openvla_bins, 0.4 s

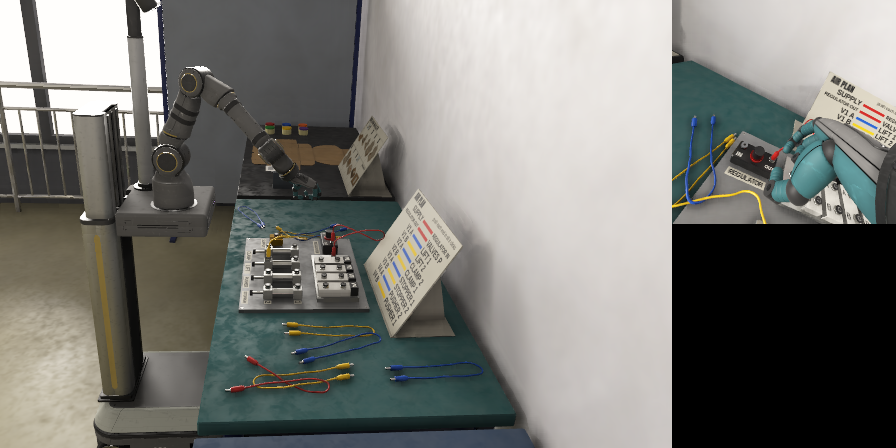R -93 -76 1822, -3 75 66, 100 8 -4, 13, tips 14 21 91, 14 57 92, 5 36 62. Base. Camera 832, 6 -92 -39

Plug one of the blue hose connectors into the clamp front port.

128 127 129 128 128 128 42 128 128 128 128 128 128 128 128 128 128 210 128
